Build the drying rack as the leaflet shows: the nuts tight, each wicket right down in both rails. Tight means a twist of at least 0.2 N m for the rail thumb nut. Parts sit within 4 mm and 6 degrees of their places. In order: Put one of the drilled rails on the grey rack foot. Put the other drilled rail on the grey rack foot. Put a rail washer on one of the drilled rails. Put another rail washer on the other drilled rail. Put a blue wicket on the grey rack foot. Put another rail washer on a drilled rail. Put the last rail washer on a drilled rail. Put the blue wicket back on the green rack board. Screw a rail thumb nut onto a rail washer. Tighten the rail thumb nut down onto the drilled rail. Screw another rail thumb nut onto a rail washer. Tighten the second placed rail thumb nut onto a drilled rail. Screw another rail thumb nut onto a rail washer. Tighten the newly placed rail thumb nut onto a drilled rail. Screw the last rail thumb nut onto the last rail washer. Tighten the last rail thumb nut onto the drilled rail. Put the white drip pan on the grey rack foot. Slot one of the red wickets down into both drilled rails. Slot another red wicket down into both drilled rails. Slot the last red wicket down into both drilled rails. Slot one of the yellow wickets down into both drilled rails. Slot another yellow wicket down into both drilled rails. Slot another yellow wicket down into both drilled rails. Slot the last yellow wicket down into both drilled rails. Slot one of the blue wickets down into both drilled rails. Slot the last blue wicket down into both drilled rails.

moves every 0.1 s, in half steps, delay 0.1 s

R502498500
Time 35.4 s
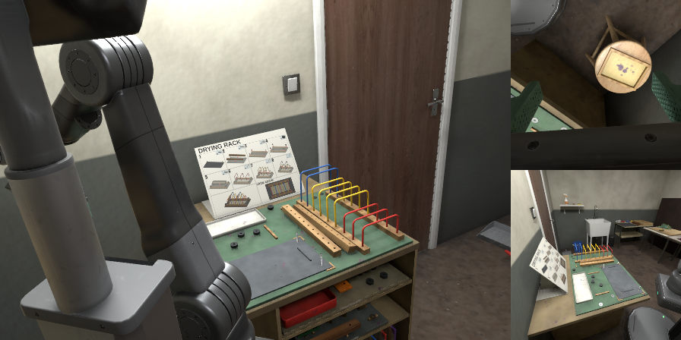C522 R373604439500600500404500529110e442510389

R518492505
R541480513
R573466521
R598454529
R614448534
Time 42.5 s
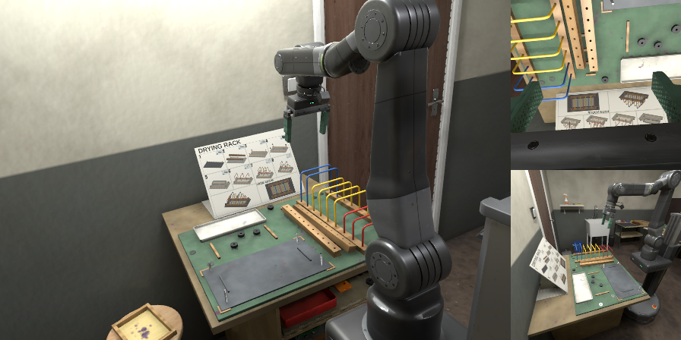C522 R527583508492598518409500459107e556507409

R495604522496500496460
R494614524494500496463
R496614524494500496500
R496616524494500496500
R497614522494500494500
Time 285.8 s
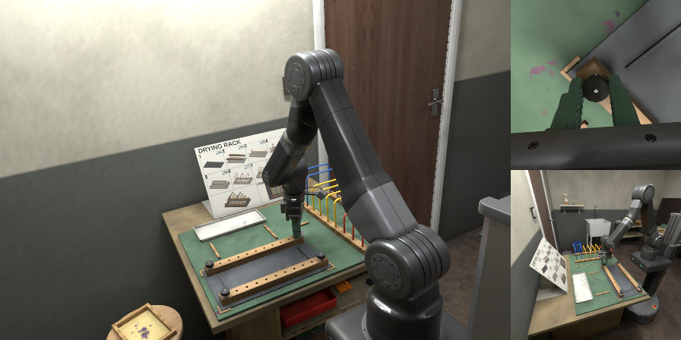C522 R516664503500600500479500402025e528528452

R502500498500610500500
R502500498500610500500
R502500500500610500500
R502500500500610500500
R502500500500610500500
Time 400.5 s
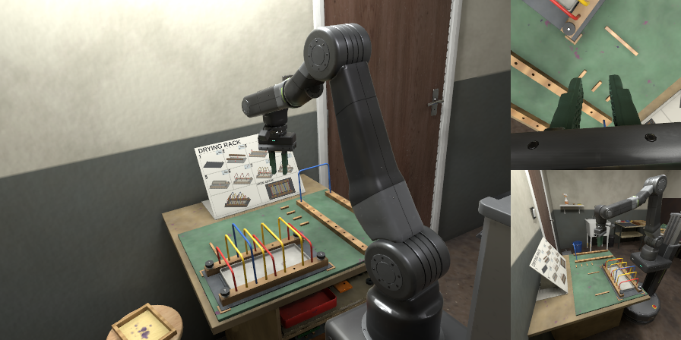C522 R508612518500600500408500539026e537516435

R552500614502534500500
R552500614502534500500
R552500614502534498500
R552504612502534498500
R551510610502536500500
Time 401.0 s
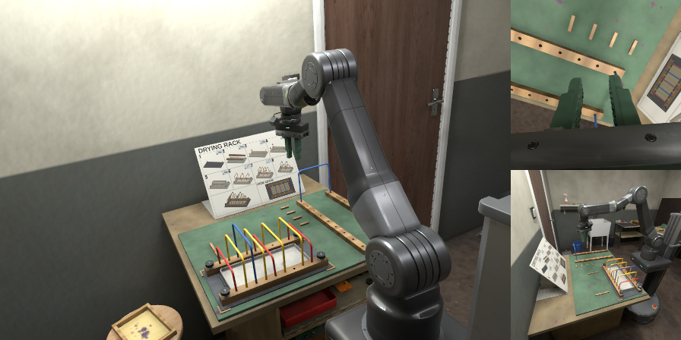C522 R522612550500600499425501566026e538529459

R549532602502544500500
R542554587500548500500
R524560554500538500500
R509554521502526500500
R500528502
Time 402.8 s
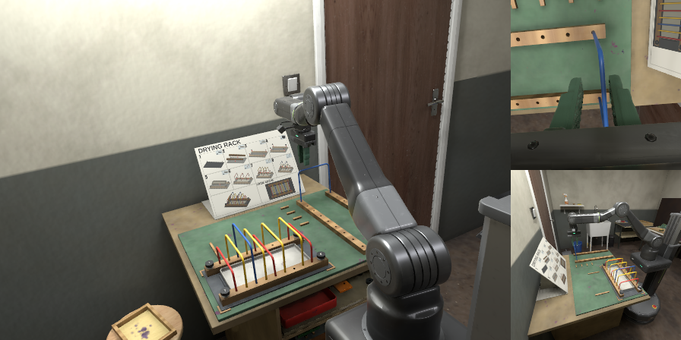C522 R532630573500600500459500591026e539552481

R498538500
R500526498
R502512496500500500474
R503504492
R503500490
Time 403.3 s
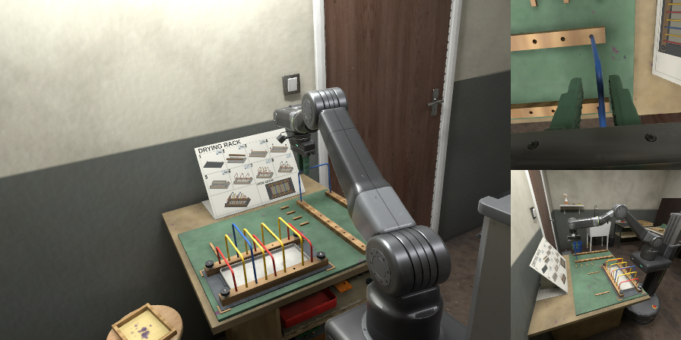C522 R532638573501600499459501591026e539555484

hold
hold
hold
R500498496
hold
hold
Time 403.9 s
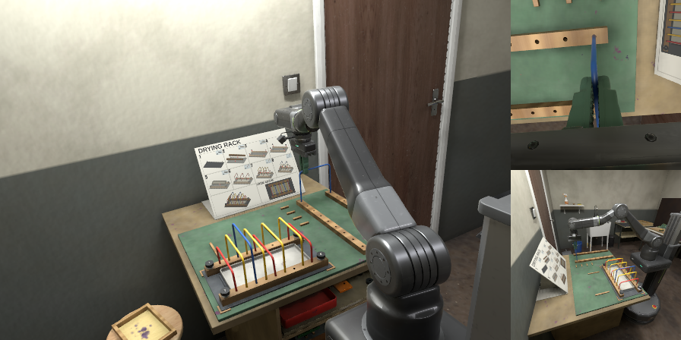C522 R532638572501600499459501591005e539554483

R500498498
hold
R500482498
R500456498
R498422496502498500500
R499394492500496500500
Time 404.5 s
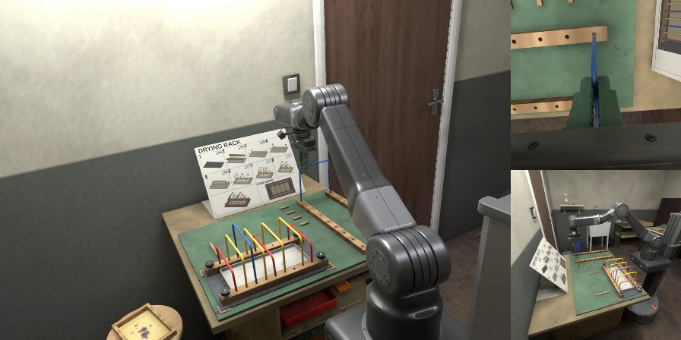C522 R532632572501600499458501591005e539553482

R495378482500494500500
R492378469500488500500
R487386451500480500500
R483402429500470500500
R478430406500460500500
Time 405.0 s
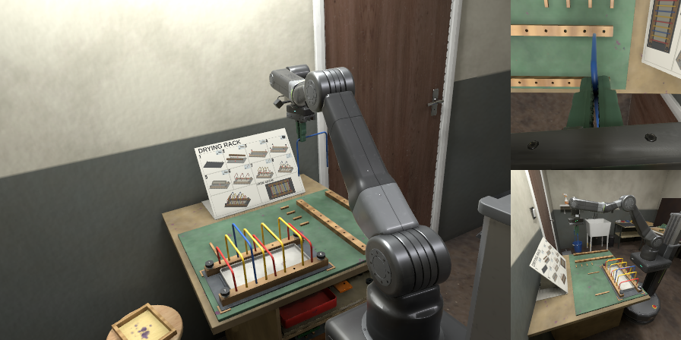C522 R530600564500600500447500585005e540541473

R475462390500454498500
R472484382498450498500
R472494378498448500500
R472498376498448500500
R473498374500448500500
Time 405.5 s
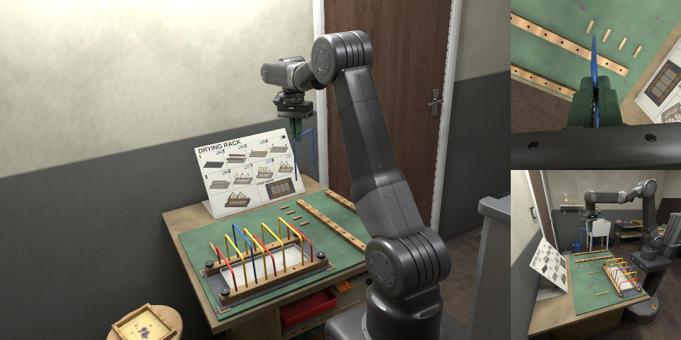C522 R523593533501600500414500552005e542520446

R470498376500448500500
R470498376498448500500
R470498376498448500500
R470498376500448500500
R470506378500448500500
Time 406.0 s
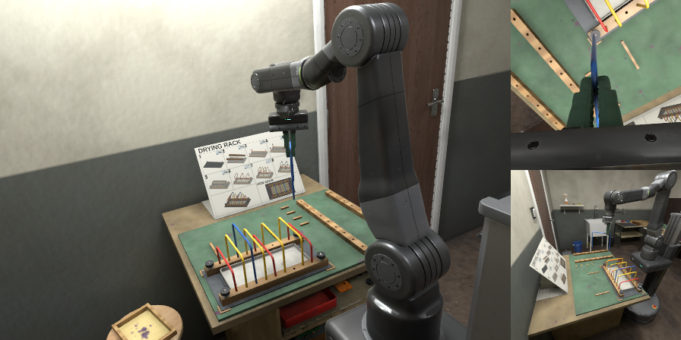C522 R515593502501600501400501508005e548509418

R472522384498450500500
R475550398498456500500
R482580419498466500500
R488602445498476502500
R492614467500486502500
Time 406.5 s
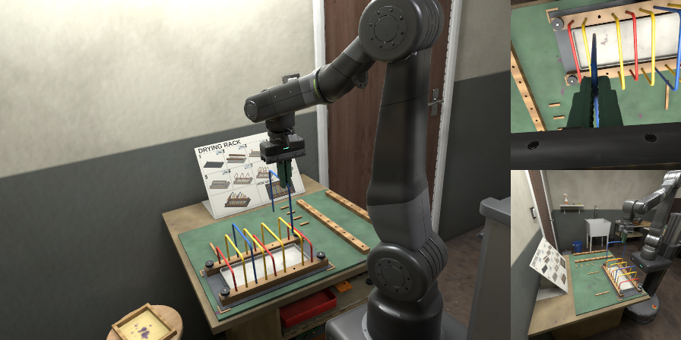C522 R508607470501600501407501463005e556507402

R497604484500494500500
R501578492500498500500
R500548496
R500520498
R500506500
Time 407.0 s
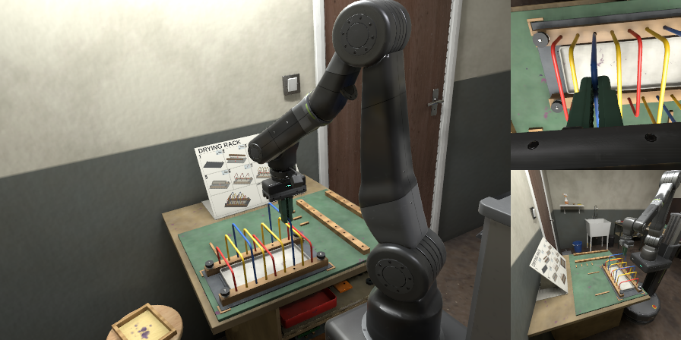C522 R507629467501600500409501459005e547508410

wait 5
R502498500
hold
hold
R502500500
hold
hold
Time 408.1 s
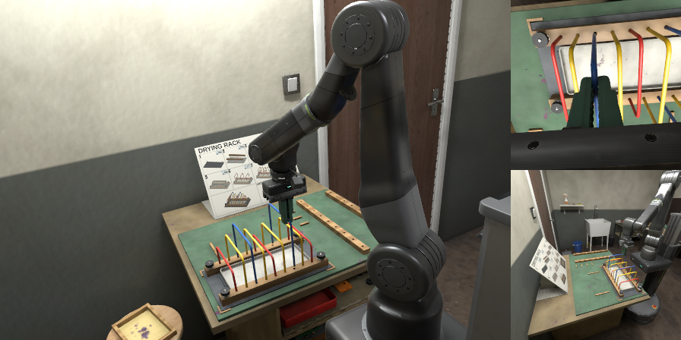C522 R507629467501600500409501459005e546508410

R500502500
R500506500500500502500
R500508498
R500506498
R500506500
R500508500
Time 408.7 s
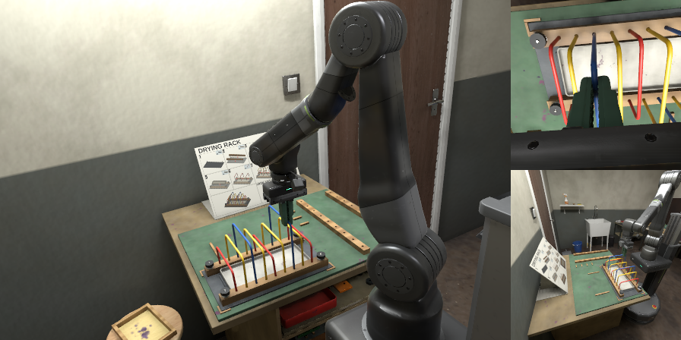C522 R507631467500600500409500459005e545509411

R500510498
R500510498
R500510498
R498508498
R498508500
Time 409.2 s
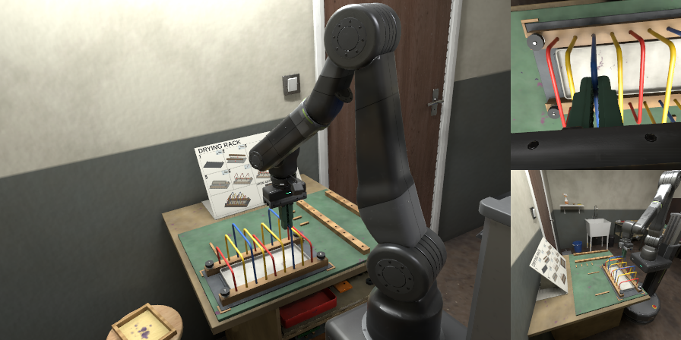C522 R507634467500600500409500459005e543509413

R498510500
R500510500
R502510500
R502508500
hold
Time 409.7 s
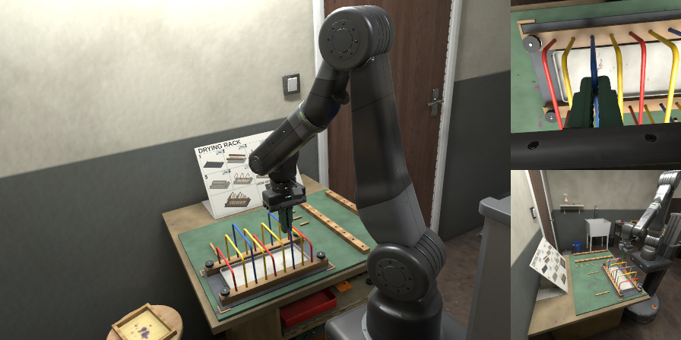C522 R507637467500600500409500459005e542510414

hold
R500500500
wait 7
R500500500500500500515
hold
hold
hold
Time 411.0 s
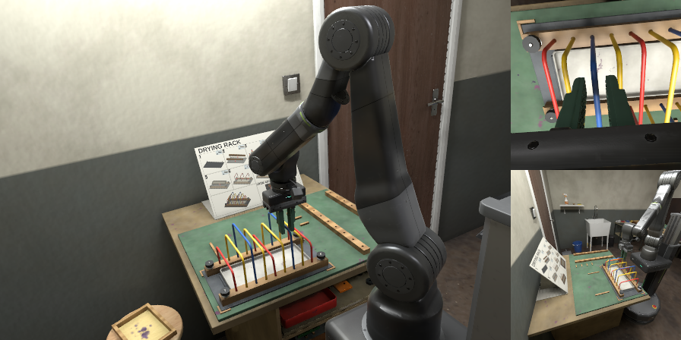C522 R506637467500600500409500459020e542510414

hold
hold
R502474498
R502444496
R502422476502500502500
R499412452504500502540
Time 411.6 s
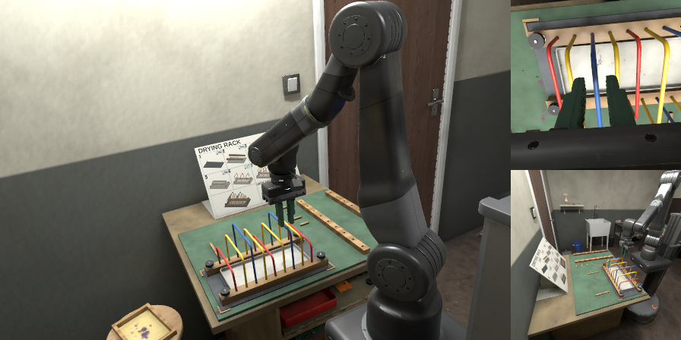C522 R507629466500600501409500459020e546509411

R499414424506500500540
R502426408506498500540
R503444422506498502540
R502460446504500502536
R500480472
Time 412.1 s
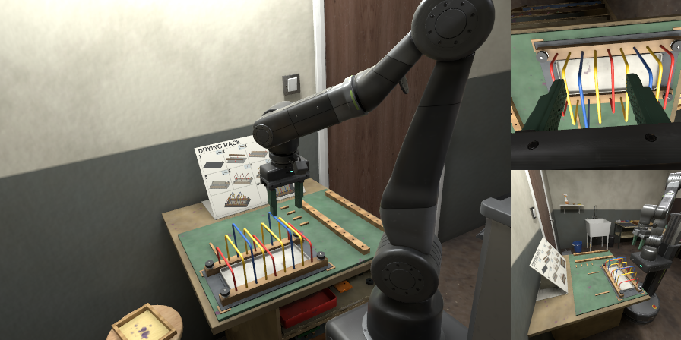C522 R507608446497600507409501458060e570507392

hold
hold
hold
hold
hold
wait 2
